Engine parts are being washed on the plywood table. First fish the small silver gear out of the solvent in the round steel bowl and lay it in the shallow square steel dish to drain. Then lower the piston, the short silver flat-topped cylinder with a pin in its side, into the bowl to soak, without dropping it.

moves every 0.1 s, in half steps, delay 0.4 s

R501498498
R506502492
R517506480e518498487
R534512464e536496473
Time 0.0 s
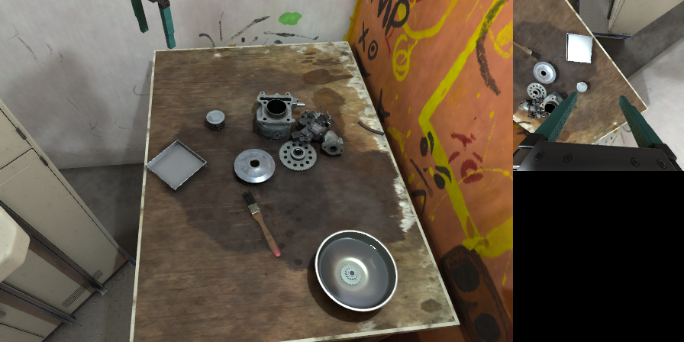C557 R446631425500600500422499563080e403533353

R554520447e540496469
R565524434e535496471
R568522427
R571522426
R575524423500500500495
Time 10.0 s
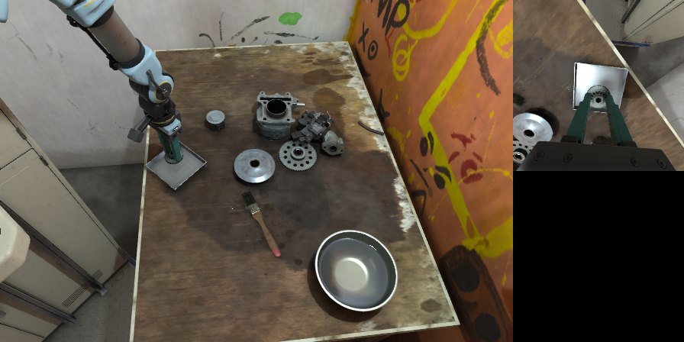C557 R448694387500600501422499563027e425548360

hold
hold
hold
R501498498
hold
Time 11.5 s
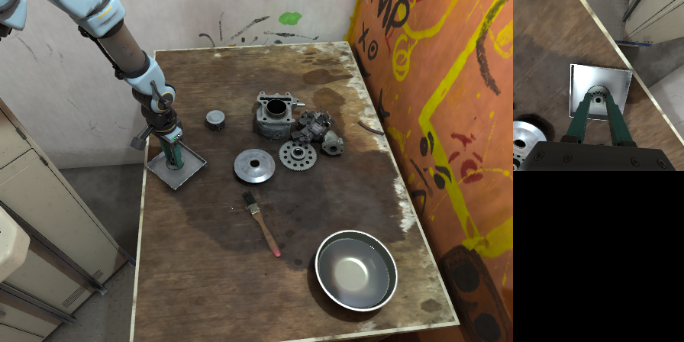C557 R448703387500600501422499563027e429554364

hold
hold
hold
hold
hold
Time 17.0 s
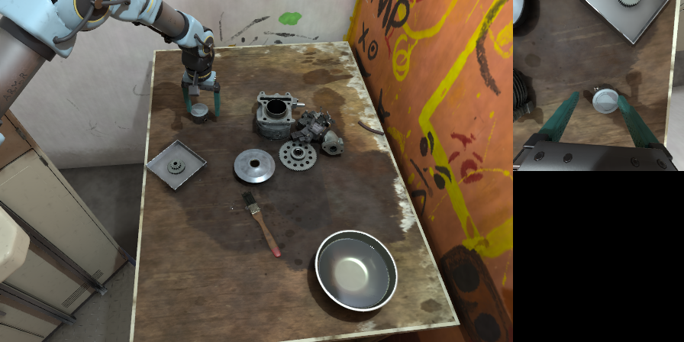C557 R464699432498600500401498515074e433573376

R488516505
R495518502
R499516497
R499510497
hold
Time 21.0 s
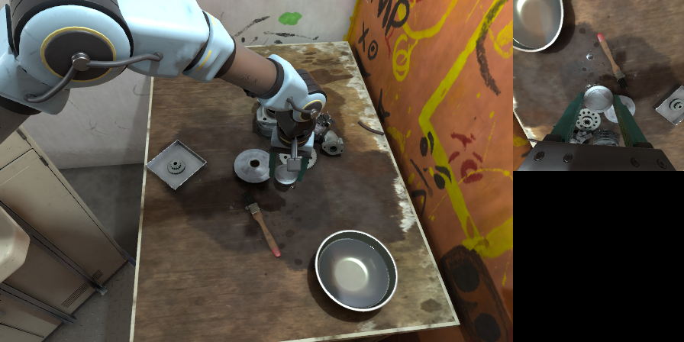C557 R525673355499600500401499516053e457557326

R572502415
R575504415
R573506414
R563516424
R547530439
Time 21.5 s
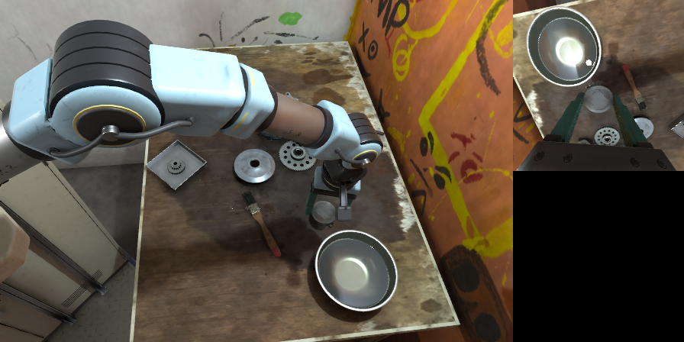C557 R544674331499600500401499515053e467568313

R527534460
R512528477
R502516492
hold
hold
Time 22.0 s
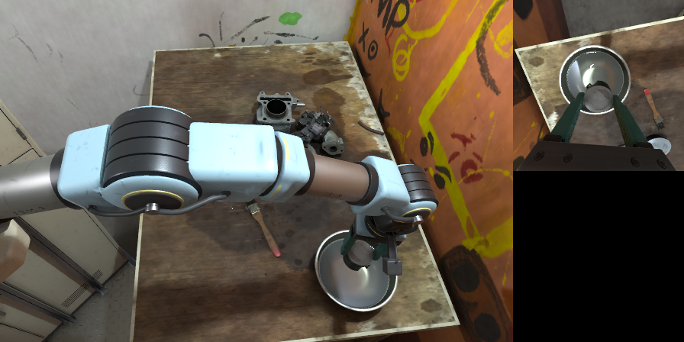C557 R559680313499600500401499516053e475585305

hold
hold
hold
hold
R498496504
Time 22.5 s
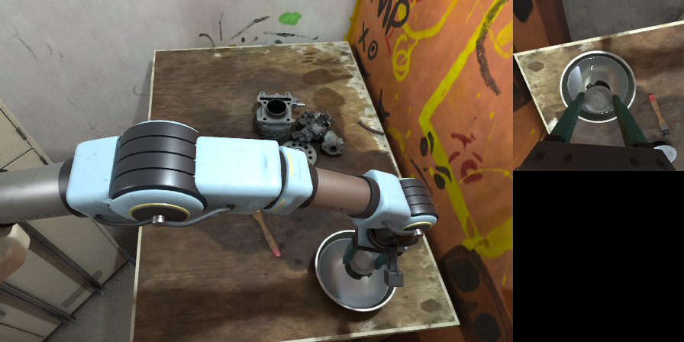C557 R559682312499600500401499516053e475587304

hold
hold
hold
R498510499
R496524498
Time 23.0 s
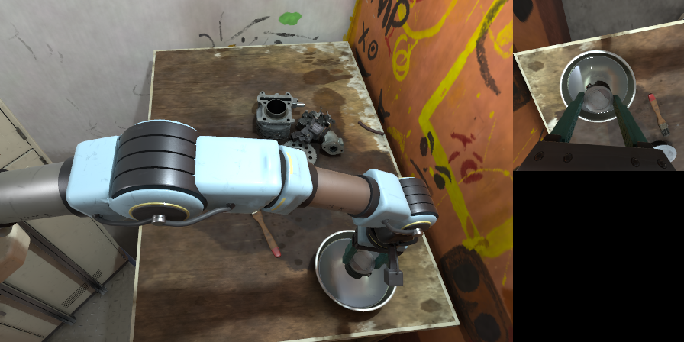C557 R559682312499600500401499516053e475587304

R496542500
R497552501
R498556499
R498552499
R498538499
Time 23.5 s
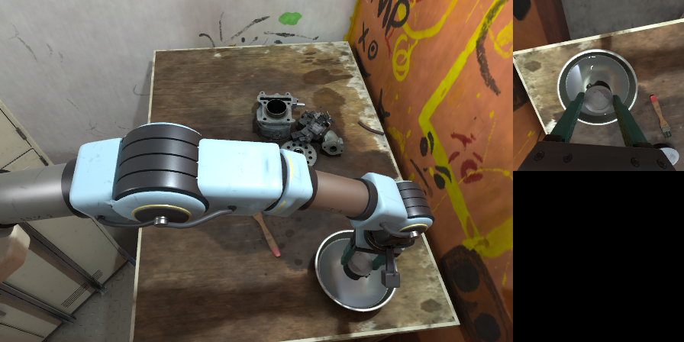C557 R559688312499600500401499516053e476589304

R499526502
R499516502
R499512502
R500504500
hold
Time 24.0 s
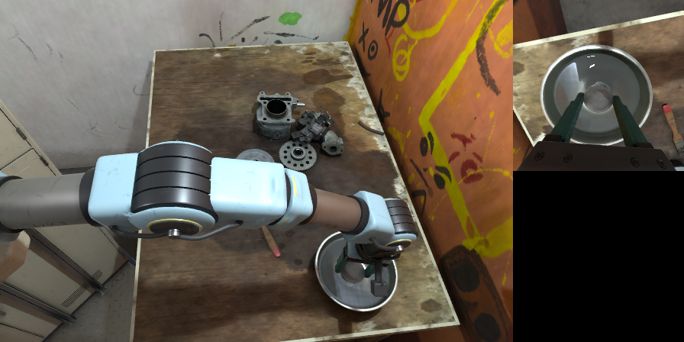C557 R559700312499600500401499516053e478597304

hold
R500498500
hold
hold
hold
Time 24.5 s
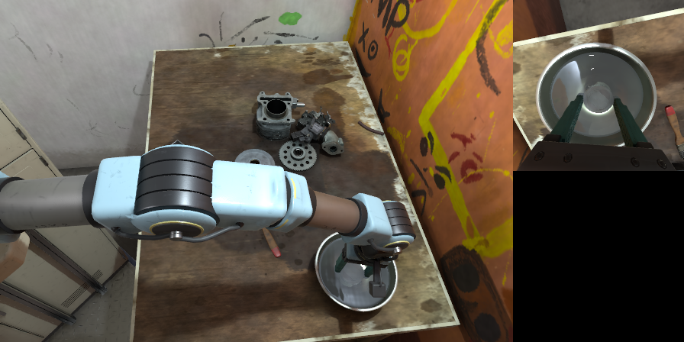C557 R559701312499600500401499516053e478598305

hold
hold
hold
hold
R498498499500500500514
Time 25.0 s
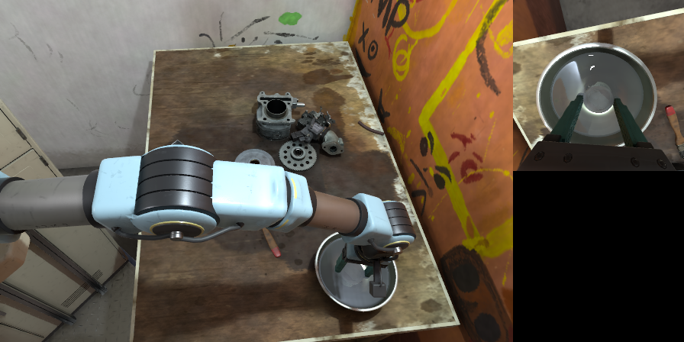C557 R559701312499600500401499516053e478598305

hold
hold
hold
R500494500
R500486500
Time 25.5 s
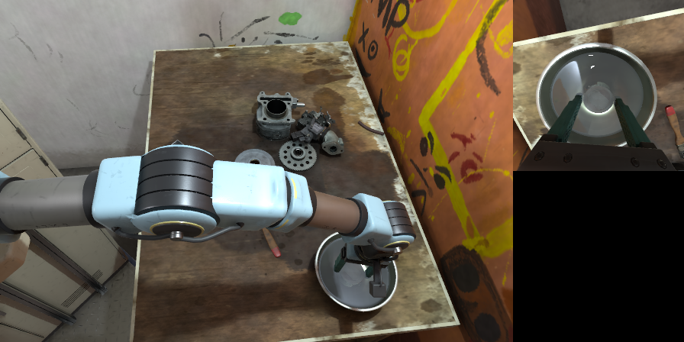C557 R559701312499600500401499516067e478598305

R498472499
R498452499
R500434500
R498420499
R496410500
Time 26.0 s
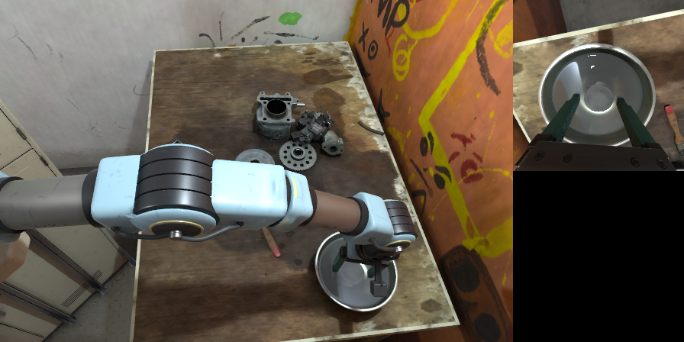C557 R559699312499600500401499516067e478597305

R496410500
R497422501
R499444497
R499464497
hold
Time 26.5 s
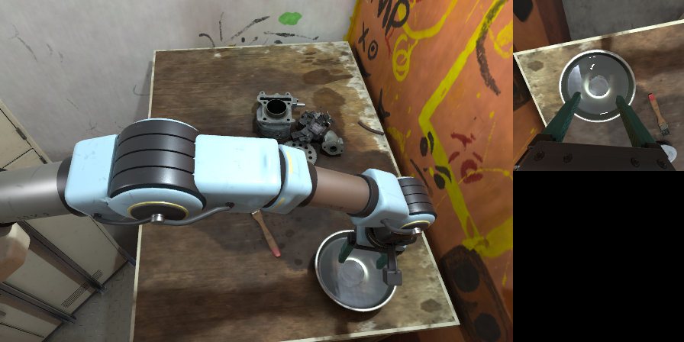C557 R559678312500600500401500516067e474584304

R498494499
R498498499
hold
hold
hold
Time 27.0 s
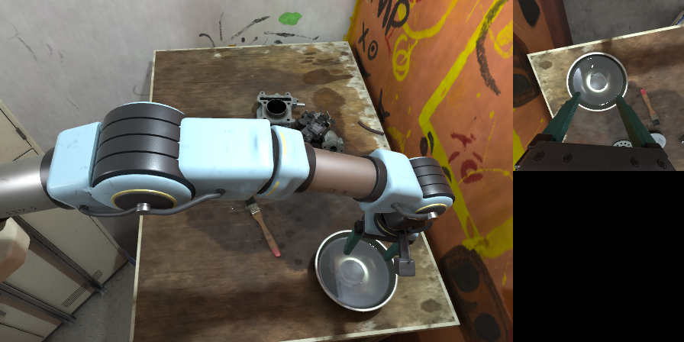C557 R558670312499600500401499516067e473580304

hold
hold
hold
R498498499
hold
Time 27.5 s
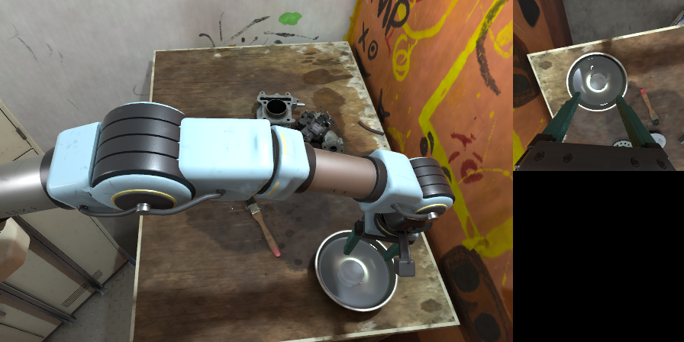C557 R558669312499600500401499516067e473580304

hold
hold
hold
hold
hold
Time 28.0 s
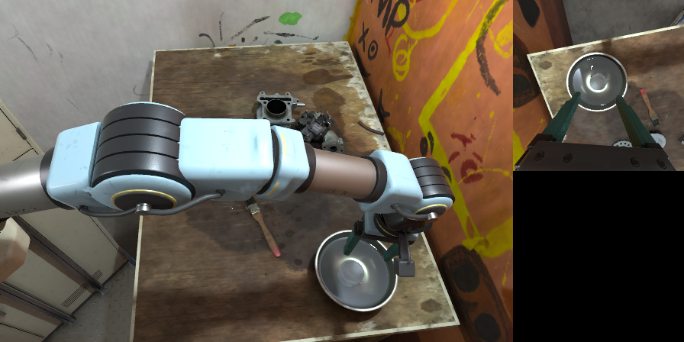C557 R558669312499600500401499516067e473580304

hold
hold
hold
hold
hold
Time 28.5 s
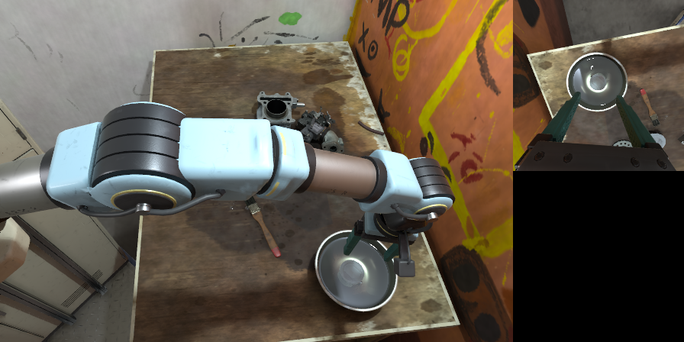C557 R558669312499600500401499516067e473580304

hold
hold
hold
hold
hold
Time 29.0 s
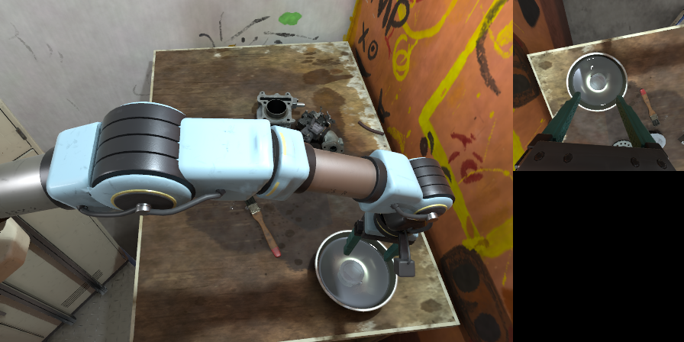C557 R558669312499600500401499516067e473580304

done
